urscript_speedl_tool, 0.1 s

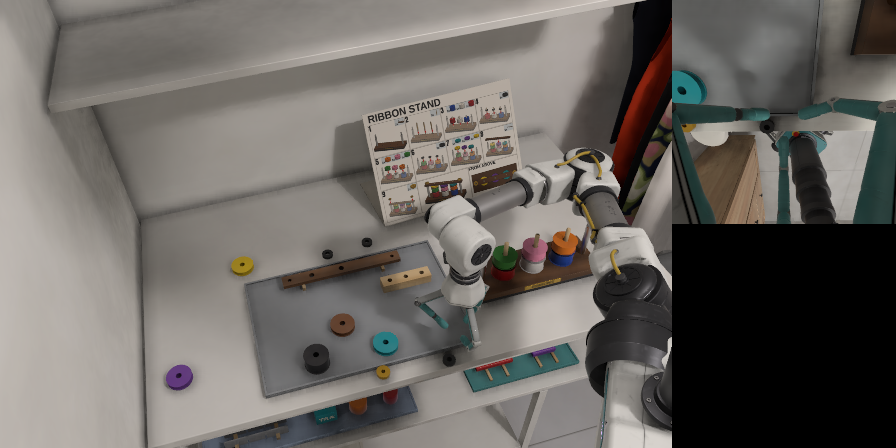R 193 1100 761, 1 100 0, 96 -1 -27, 42, tips 0 -27 167, 24 14 167, -24 13 167. Base. Camera 1133, -5 70 71, 100 7 0

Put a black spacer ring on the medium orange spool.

speedl(in_tool([-0.099, -0.005, 0.064, 0.00, 0.00, 0.00]), a=5)
rq_move(193)
set_thumb([0.000, 0.000, 0.000])
set_index([0.000, 0.000, 0.000])
set_middle([0.000, 0.000, 0.000])
set_base([0.000, 0.000, 0.00])
